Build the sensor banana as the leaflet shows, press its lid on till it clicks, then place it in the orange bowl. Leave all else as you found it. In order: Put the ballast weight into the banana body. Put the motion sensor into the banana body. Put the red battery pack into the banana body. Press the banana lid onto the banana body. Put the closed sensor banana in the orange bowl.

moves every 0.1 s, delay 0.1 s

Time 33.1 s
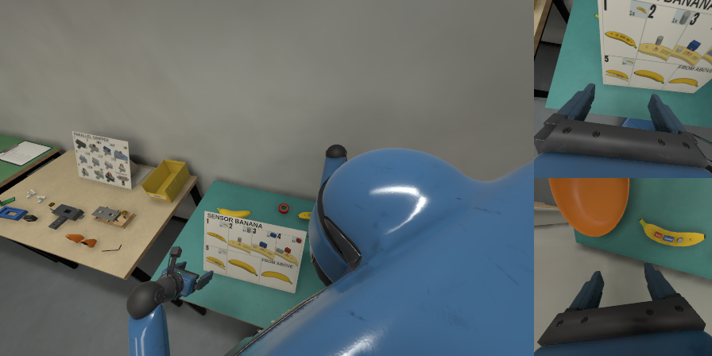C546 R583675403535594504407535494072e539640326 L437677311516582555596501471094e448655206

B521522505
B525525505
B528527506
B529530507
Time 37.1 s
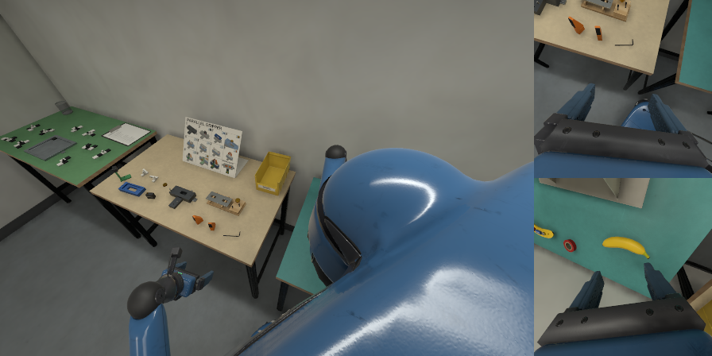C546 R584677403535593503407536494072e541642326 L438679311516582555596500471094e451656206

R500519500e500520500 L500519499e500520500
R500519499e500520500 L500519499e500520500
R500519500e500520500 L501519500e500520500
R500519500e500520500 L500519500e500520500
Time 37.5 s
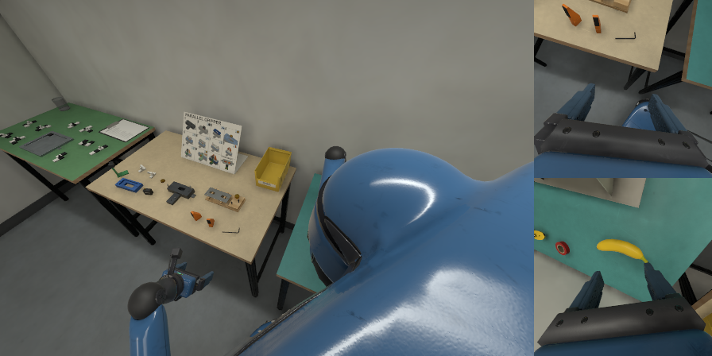C546 R584677403536593504407536494072e541642326 L438679311516582555596500471094e451656205

R500518500e500520500 L500519500e500520500
R500518500e500520500 L500519500e500520500
R500519500e500520500 L500520500e500520500
R500520500e500520500 L500519500e500520500
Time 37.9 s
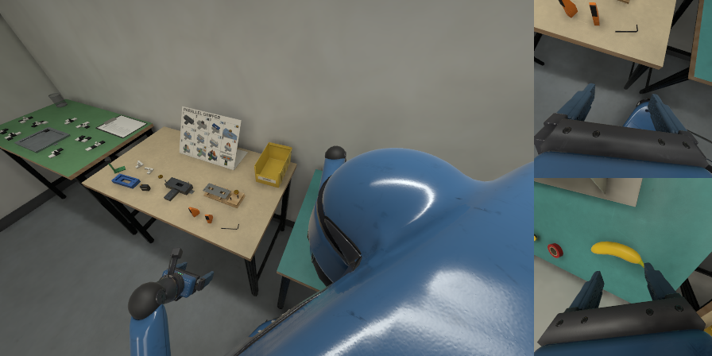C546 R584677403536593504407536494072e541642326 L438679311516582555596500471094e451656205

R500518500e500520500 L500517500e500520501
R500513500e501519501 L500513500e499520502
R500506500e501512501 L500507500e500512502
hold
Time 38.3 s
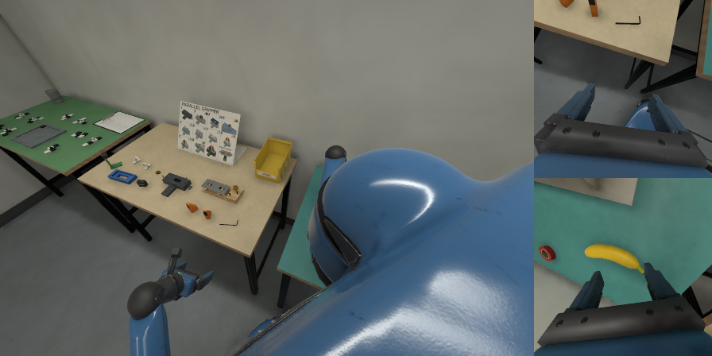C546 R584675403536593504407536494072e541641326 L438677311516582555596500471094e450655206

hold
hold
R500501499
hold
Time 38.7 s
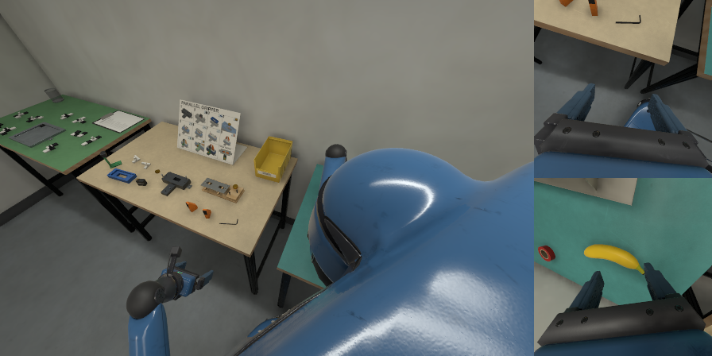C546 R584675403536593504407536494072e541640326 L438677311516582555596500471094e450655206

R501495500497495499500
R501488499493488497500
R502488499487479494500
R505495498480471491500
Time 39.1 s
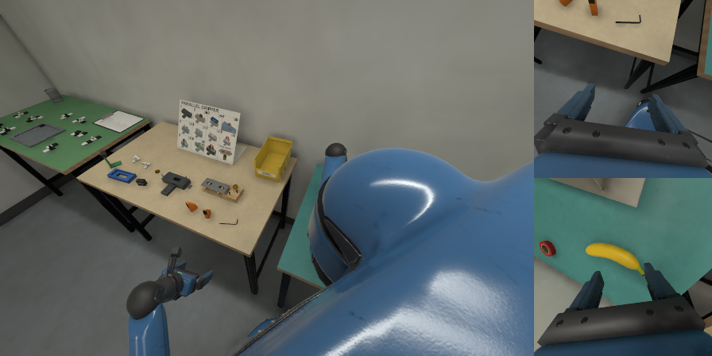C546 R584672402538592501410538479072e541639328 L438677311516582555596500471094e450655206

R513506498475466491500
R522517498473464493500
R527523498472463496500
R528526498472464498500
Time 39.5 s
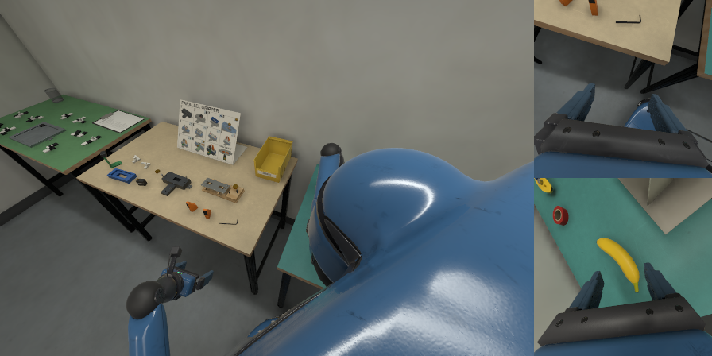C546 R591676402551585491440528425072e542637331 L438677311516582555596500471094e451655206

R524526498476471499500
R517522498484480499500
R509515499492489500500
R503506499
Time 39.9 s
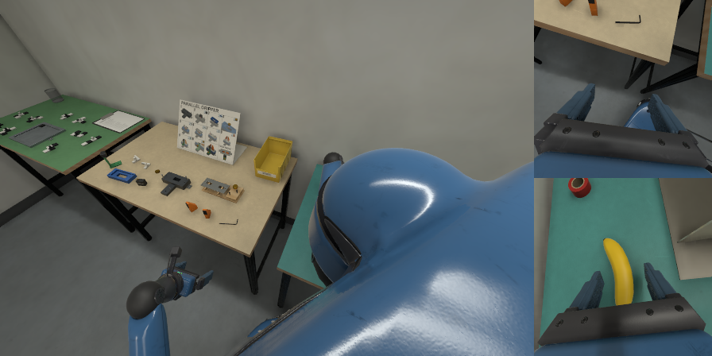C546 R600687401558581486475501403072e544635333 L438677311516582555596500471094e450655206

hold
hold
R501501500500500500500
R505507501
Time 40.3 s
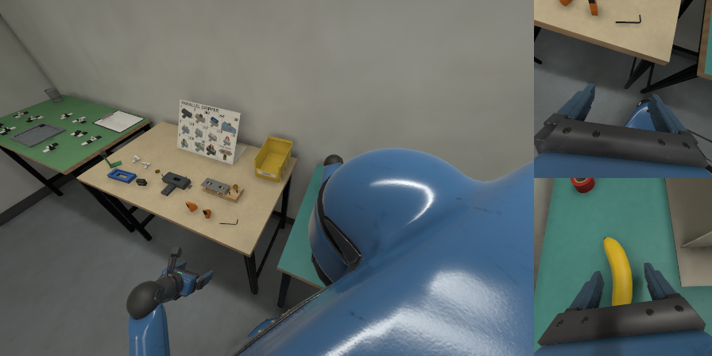C546 R601688401557581486476500403072e544635333 L438677311516582555596500471094e451655206

R509512502500499500492
R509515502
R507516501
R504514500
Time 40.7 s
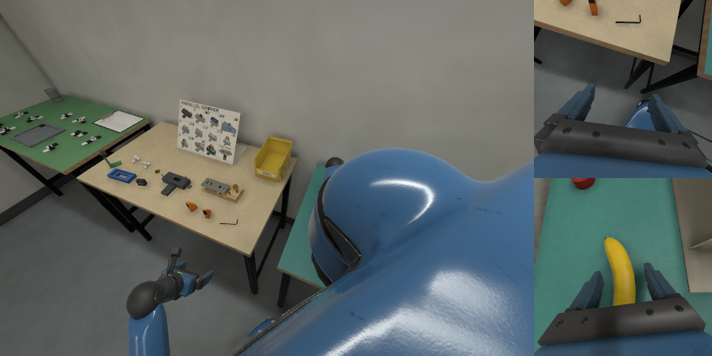C546 R604693402558581486477500403072e546633335 L438677311516582555596500471094e450655206

R503511500
R501507499
R500502499
hold
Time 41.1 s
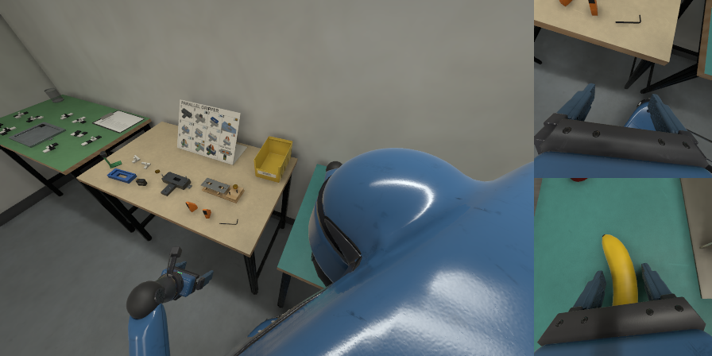C546 R605697402558581486477500403064e547632336 L438677311516582555596500471094e451655206

R500500500500500500460
R500500500500500500460
R500499500500500500460
hold
R500500500500500500460
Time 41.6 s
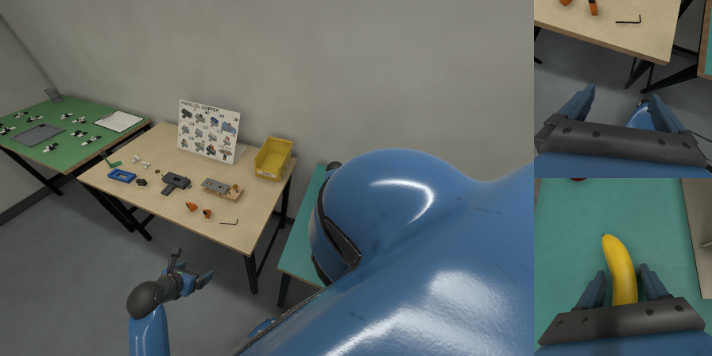C546 R605697402558581486477500403045e547632336 L438677311516582555596500471094e451655206

R500500500500500500460
R500500500500500500490
R500500500500500500490
R500500500500500500490
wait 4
R500488500 L500491499
R500475500501500500500 L500482499
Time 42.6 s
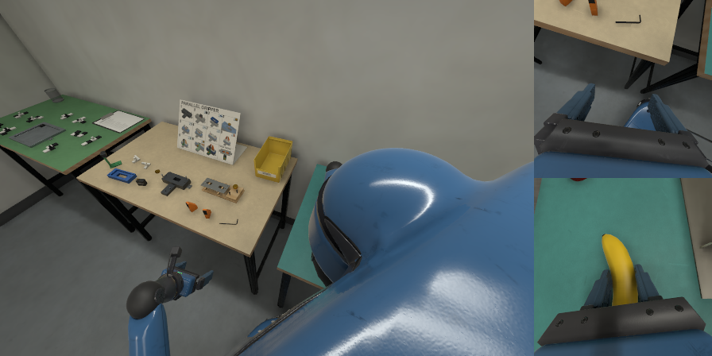C546 R605697402558581486477500403042e547633335 L438677311516582555596500471094e450655206

R497463503506502500500 L500475500
R494455506512504501500 L500471500500501500500
R490452507517506503500 L500475500
R486452505520507505500 L500483500
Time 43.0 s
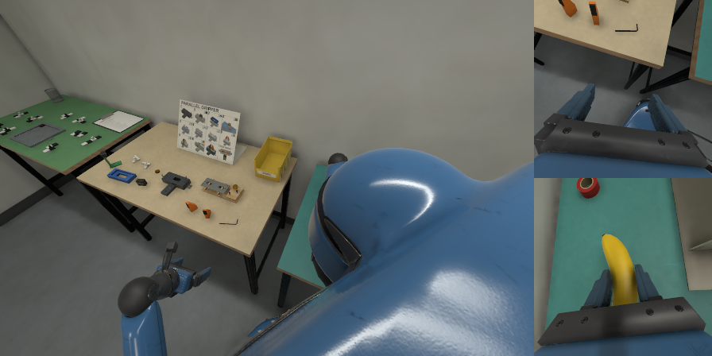C546 R603677404555583497472516405042e545637330 L438664311517582555596500471094e449654211

R482453503523508507500 L500491500
R479454500524509509500
R476456495524509511500
R474457492525508513500
